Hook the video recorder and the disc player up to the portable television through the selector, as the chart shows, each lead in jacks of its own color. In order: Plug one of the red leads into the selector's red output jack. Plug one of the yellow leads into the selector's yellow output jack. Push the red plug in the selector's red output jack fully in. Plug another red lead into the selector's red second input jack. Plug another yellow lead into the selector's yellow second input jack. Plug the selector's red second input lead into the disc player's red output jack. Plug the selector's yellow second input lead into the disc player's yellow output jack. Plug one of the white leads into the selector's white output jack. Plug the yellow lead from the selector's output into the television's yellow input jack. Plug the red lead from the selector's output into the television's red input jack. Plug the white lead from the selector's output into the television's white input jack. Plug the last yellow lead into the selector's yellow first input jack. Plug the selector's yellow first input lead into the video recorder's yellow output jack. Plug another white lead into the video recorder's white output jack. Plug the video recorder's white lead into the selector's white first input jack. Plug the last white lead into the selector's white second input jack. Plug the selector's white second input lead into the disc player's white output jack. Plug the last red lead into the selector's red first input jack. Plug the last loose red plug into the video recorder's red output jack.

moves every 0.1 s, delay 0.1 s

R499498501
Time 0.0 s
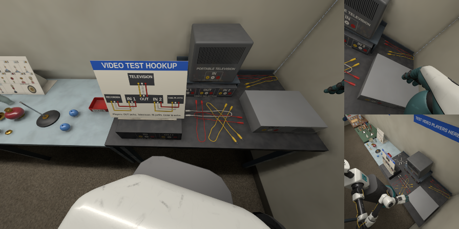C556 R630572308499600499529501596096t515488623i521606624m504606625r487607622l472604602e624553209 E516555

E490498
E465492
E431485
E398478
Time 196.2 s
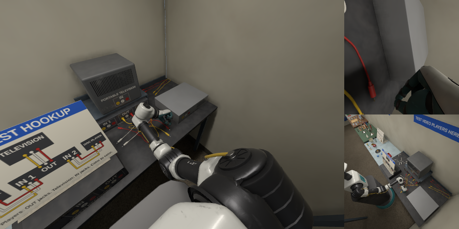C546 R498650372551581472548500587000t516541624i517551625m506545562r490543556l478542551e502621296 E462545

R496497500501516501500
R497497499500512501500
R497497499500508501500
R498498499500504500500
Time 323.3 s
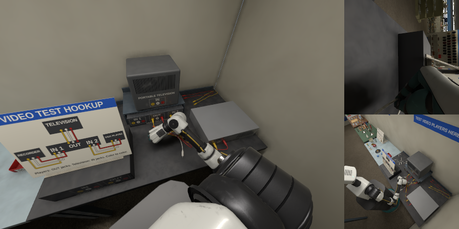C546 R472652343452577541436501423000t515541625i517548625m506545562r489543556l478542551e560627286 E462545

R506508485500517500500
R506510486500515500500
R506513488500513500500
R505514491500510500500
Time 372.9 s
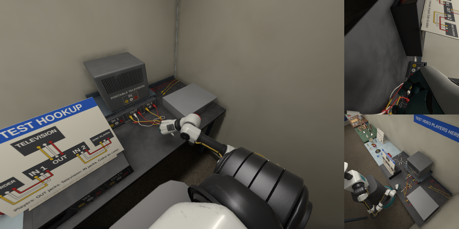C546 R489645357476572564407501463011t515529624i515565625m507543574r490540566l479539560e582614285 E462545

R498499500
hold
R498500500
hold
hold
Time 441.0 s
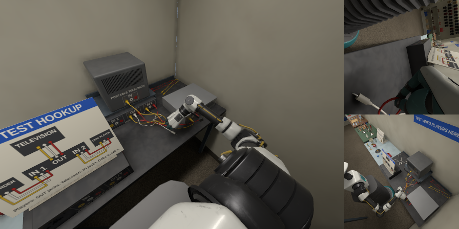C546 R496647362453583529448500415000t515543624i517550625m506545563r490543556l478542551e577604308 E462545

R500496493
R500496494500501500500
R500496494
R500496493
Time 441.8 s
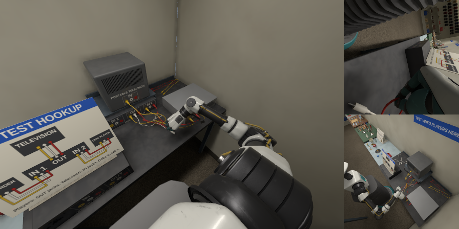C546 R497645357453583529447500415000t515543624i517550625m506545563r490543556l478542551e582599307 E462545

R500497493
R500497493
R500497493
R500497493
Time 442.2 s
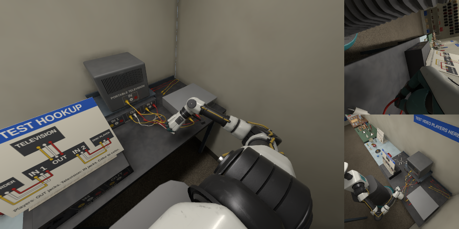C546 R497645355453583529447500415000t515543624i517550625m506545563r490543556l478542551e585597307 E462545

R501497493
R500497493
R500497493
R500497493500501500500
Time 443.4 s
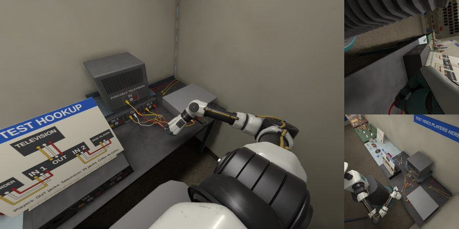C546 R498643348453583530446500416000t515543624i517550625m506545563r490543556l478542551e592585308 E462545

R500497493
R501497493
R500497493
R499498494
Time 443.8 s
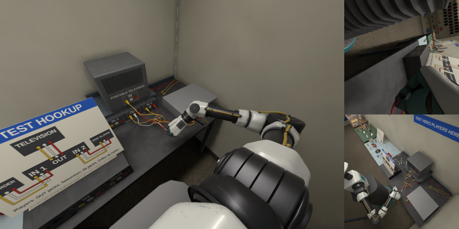C546 R498642345453583530446500416000t515543624i517550625m506545563r490543556l478542551e594580309 E462545

R499498496
hold
hold
hold
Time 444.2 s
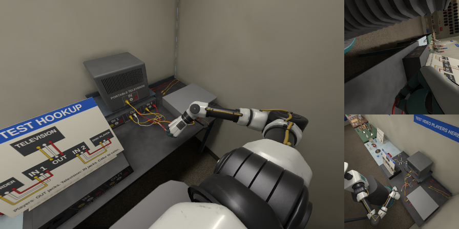C546 R498642344453583530446500416000t515543624i517550625m506545563r490543556l478542551e594577309 E462545

hold
R497502499500502500500
R494506499500503500500
R491510499500504500500
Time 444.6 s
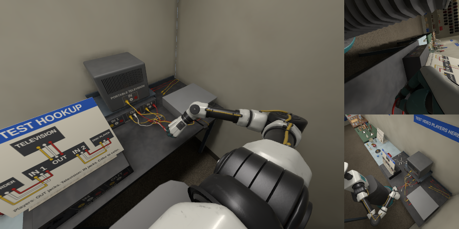C546 R498643344454583530445500416000t515543624i517550625m506545563r490543556l478542551e594578309 E462545

R490512499500505499500
R489515499500506499500
R488515500500506500500
R487516500501506500500
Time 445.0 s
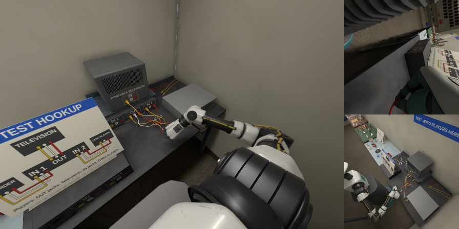C546 R494648344456584533440500420000t515543624i517550625m506545563r490543556l478542551e590593303 E462545

R487516500501506499500
R487515499500506499500
R489511499500505500500
R492509499500504500500
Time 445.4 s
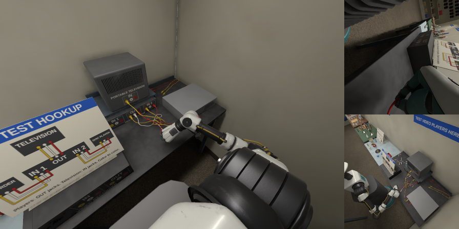C546 R490655345459584536434500425000t515543624i517550625m506545563r490543556l478542551e583609295 E462545

R494506499
R496503499
hold
R499499500
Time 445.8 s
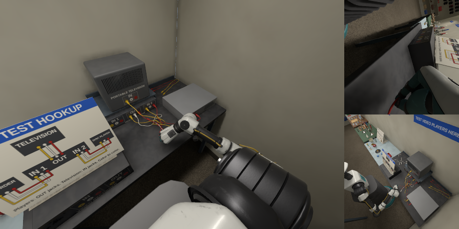C546 R488657345460584538432500427000t515543624i517550625m506545563r490543556l478542551e578614291 E462545

hold
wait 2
Rt502518493
Rt501511496i501491496m500500502r500499502l500500501
Rt500497499i499504500m500499507r500499504l500499503
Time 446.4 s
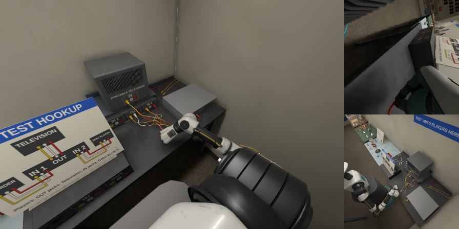C546 R488657345460584538432500427000t515543624i517550625m506545563r490543556l478542551e578615291 E462545

Rt500487500i498514500m500499508r500497507l501498507
Rt501486500i498515500m500500506r500498507
Rm500500502r500499505
Ri499504500m500500502l500500502
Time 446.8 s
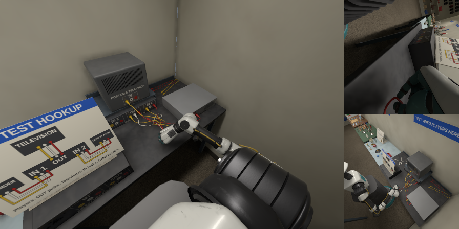C546 R488657345460584538432500427005t515533624i516561625m506544571r490540563l479539557e578615291 E462545

Rt500499500m500500502r500500502
Rr500500501
Rm500500501
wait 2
R500493499
R500486499
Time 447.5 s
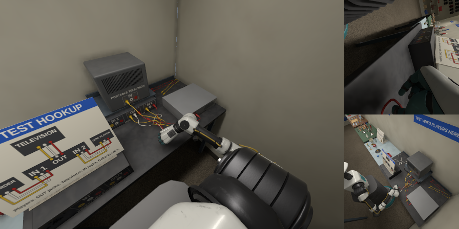C546 R488657345460584538432500427011t515529624i515565625m507544574r490540566l479539559e578615291 E462545

R501478500501501500500
R501475502
R501476509500499500500
R501479518
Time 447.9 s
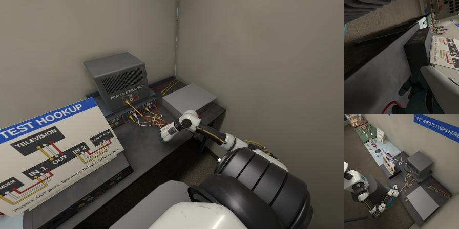C546 R489650345461583539431501428011t515529624i515565625m507544574r490540566l479539559e583608295 E462545

R501484526499498499500
R501488529
R500491531499498499500
R501491531499498499500
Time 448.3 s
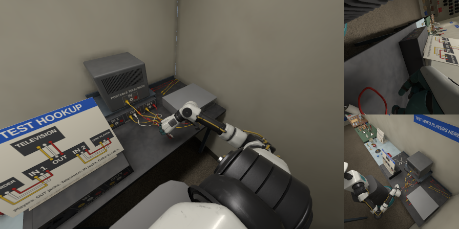C546 R489644354460584537433501426011t515529624i515565625m507544574r490540566l479539559e581604303 E462545

R500491528
R501492523500499499500
R501493517500499499500
R501494512500499499500
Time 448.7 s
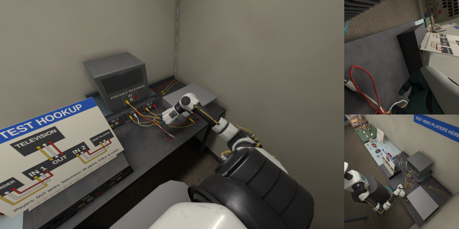C546 R490641365460585535434500425011t515529624i515565625m507544574r490540566l479539559e573606309 E462545

R500496506
hold
hold
hold
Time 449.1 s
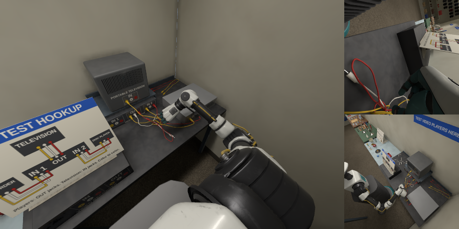C546 R490640369461585534435501424011t515529624i515565625m507544574r490540566l479539559e570607311 E462545

R498503496500503500500
R497508494500507500500
R497513491500511500500
R497515490501513500500
R496518489500515500500
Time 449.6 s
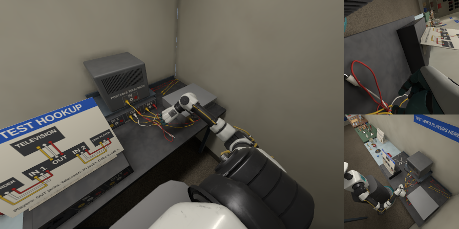C546 R490643367464585537429501430011t515529624i515565625m507544574r490540566l479539559e572608308 E462545

R495519488500516500500
R496517489500515500500
R497515490501513500500
R497511493501510500500
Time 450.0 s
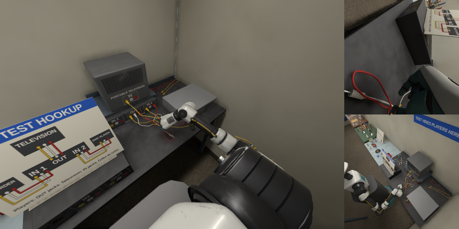C546 R489651364472585544416501446011t515529624i515565625m507544574r490540566l479539559e573614299 E462545

R497508494500507500500
hold
R499501498
hold
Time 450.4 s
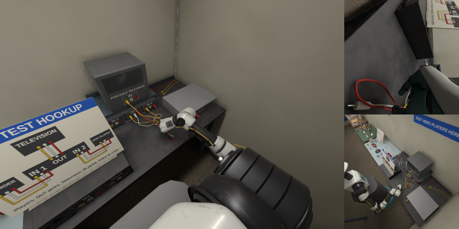C546 R488655362477585547411500455011t515529624i515565625m507544574r490540566l479539559e572618293 E462545

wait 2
R498505500
R498511500
R497515500
R497513499501500500500
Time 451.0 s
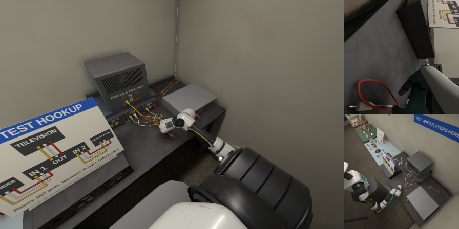C546 R488657362477585547411500455011t515529624i515565625m507544574r490540566l479539559e571619292 E462545

R498508499
hold
hold
hold
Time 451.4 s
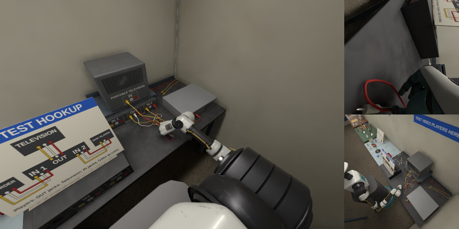C546 R487661362477585547411501455011t515529624i515565625m507544574r490540566l479539559e568621290 E462545

Rt500505500i500496500
hold
Rt500504500i501496500
Rt500504500i501496500
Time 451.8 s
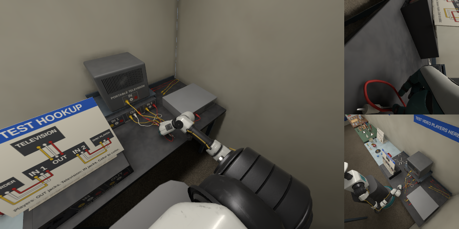C546 R487661362477585547411501455006t515532624i515562625m507544574r490540566l479539559e568621290 E462545

Rt500504500i501496500
Rt500504500i500496500
Rt500504500i500496500
Rt500504500i500496500
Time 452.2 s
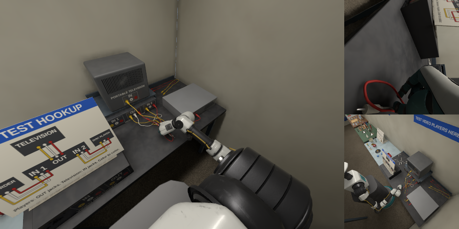C546 R487661362477585547411501455000t515537624i516558625m507544574r490540566l479539559e568621290 E462545

Rt500504500i501496500
Rt500504500i501496500
Rt500505500i501495500
Rt499506500i500495499
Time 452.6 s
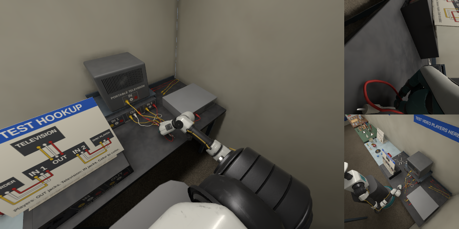C546 R487661362477585547411501455000t515541625i517554626m507544574r490540566l479539559e568621290 E462545

Ri500494498
Rt500507497i501493498
Rt501515495i503485495m500500498r500500498l500500498
Rt502521492i504479491m500500497r500500497
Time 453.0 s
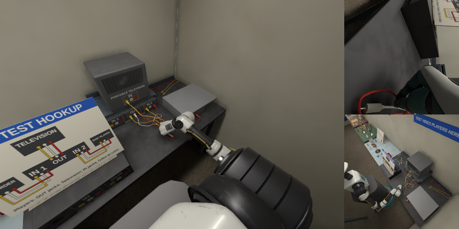C546 R487661362477585547411501455000t515541626i516552626m507544574r490540566l479539559e568621290 E462545

Rt501522492i503480491m500500497r500500497l501500497
Rm500500497r500500497
Rm500500497r500500497l501501498
Rm500500497r500500497l500500498
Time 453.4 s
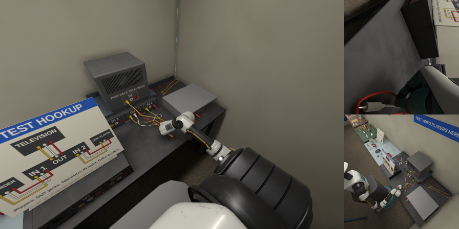C546 R487661362477585547411501455000t515543625i517552626m507544570r490540562l479540556e568621290 E462545

Rm500500497r500500497l500500498
R499496499m500500497l500500498
R499494498m500500497r500501497l500501498
R499493497m500500497l500501498
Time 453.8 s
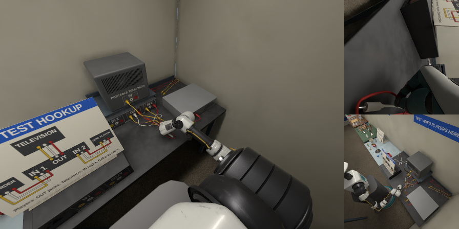C546 R487660362477585547411501455000t515543625i517552626m507544566r490540559l479540553e568621290 E462545

R500493497m500501498
R500493498r500501499l500501499
R500493498m500501499
R500493498r500501499
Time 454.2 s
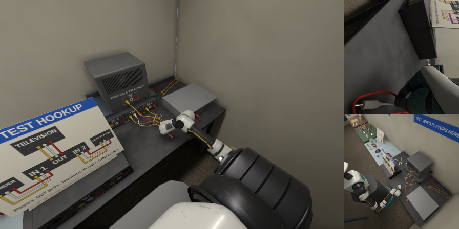C546 R487658361477585547411501455000t515543625i517552626m507545563r490541557l478541551e570620291 E462545

R500492497r499501499
R500492497r499502499
R500493497
R500493496
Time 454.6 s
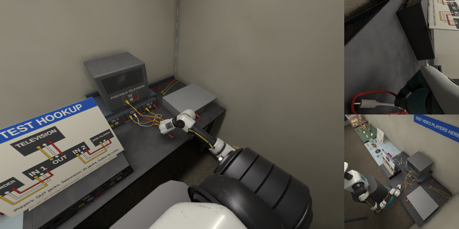C546 R488656360477585547411501455000t515543625i517552626m507545563r490543556l478542551e572619292 E462545

R500493496
R500493495
R501494495
R501495495
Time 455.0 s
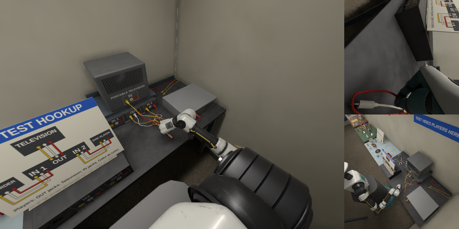C546 R488654359477585547411501455000t515543625i517552626m507545563r490543556l478542551e574618292 E462545

R501495495
R500495494
R501495494
R501496494
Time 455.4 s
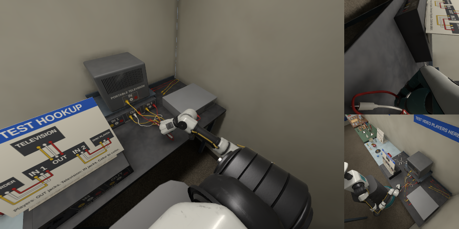C546 R489652357477585547411501455000t515543625i517552626m507545563r490543556l478542551e576616292 E462545

R501496494
R501497493
R501497493
R501497493
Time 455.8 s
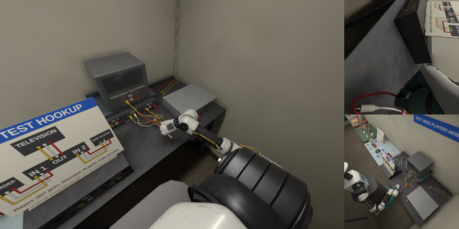C546 R490651355477585547411501455000t515543625i517552626m507545563r490543556l478542551e579614291 E462545

R501497493
R501498494
R500497494
R500497493
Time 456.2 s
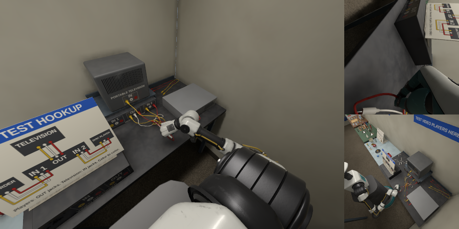C546 R490651352477585547411501455000t515543625i517552626m507545563r490543556l478542551e581613291 E462545

R501497493501500500500
R501497493
R501497493
R501497493
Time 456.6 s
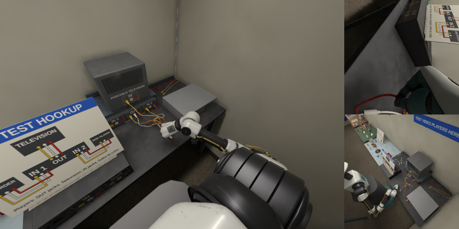C546 R491650350477584548411501455000t515543625i517552626m507545563r490543556l478542551e584611290 E462545

R501497494
R500497494
R500498494
R501498494
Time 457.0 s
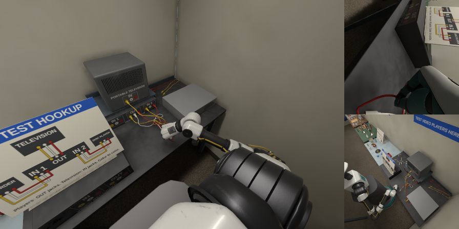C546 R491649348477585548411501455000t515543625i517552626m507545563r490543556l478542551e586609289 E462545

R501498494
R501497493501500501500
R500497493
R501498493
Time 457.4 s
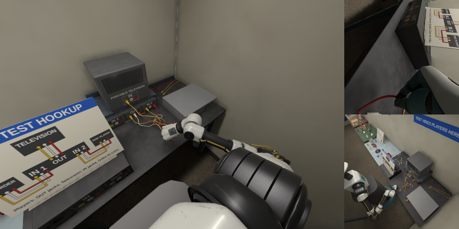C546 R492649345476584549411501455000t515543625i517552626m507545563r490543556l478542551e589607289 E462545

R501498493
R501498493
R500498494
R500498494
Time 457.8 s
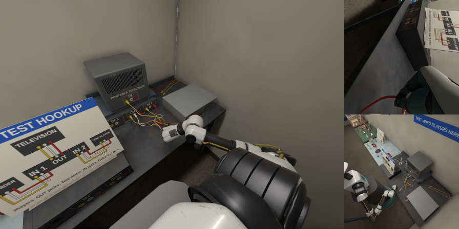C546 R493648343476584549411500455000t515543625i517552626m507545563r490543556l478542551e591604289 E462545

R501497494
R501497493
R500497494
R500498494
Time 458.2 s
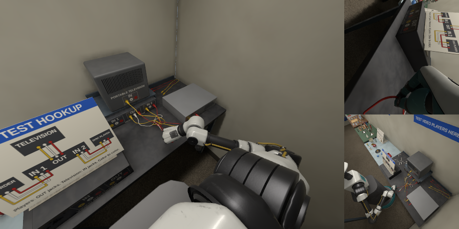C546 R494648341476584549411501455000t515543625i517552626m507545563r490543556l478542551e594601289 E462545

R499497494
R500497493
R500497494501500500500
R500498494
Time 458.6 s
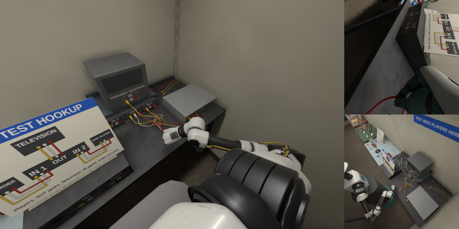C546 R494647338476584549411501455000t515543625i517552626m507545563r490543556l478542551e596597289 E462545

R500498493
R500498493
R499498494
R499498496
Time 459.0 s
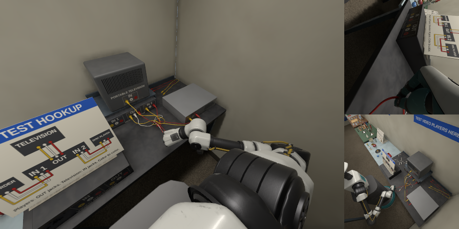C546 R495646336476583550411501455000t515543625i517552626m507545563r490543556l478542551e597596289 E462545

hold
hold
hold
hold
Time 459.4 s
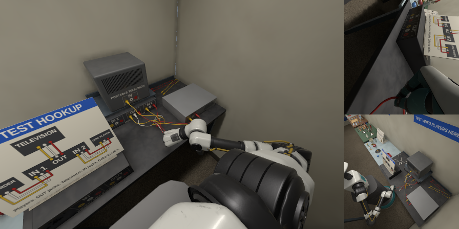C546 R495646336476583550411501455000t515543625i517552626m507545563r490543556l478542551e598595289 E462545

hold
hold
R497497500499498500500
R495495501499497499500
